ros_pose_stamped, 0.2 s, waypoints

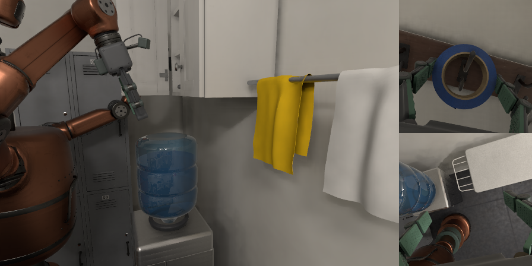R 441 -421 1508, 34 0 -94, 0 -100 0, 138. L 877 410 1760, 100 0 8, 0 -100 1, 111. Camera 381 -1054 1574, 34 92 -18, 94 -34 0
right_pose: {position: {x: 0.4414, y: -0.4211, z: 1.5082}, orientation: {x: -0.985, y: 0.000, z: -0.171, w: 0.001}}
right_gripper: {position: 0.1380}
left_pose: {position: {x: 0.8771, y: 0.4103, z: 1.7604}, orientation: {x: 0.677, y: 0.004, z: 0.736, w: 0.002}}
left_gripper: {position: 0.1108}

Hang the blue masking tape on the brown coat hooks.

right_pose: {position: {x: 0.4418, y: -0.4209, z: 1.5083}, orientation: {x: -0.985, y: 0.000, z: -0.171, w: 0.001}}
left_pose: {position: {x: 0.8886, y: 0.4105, z: 1.7480}, orientation: {x: 0.633, y: 0.001, z: 0.774, w: 0.000}}
left_gripper: {position: 0.1011}
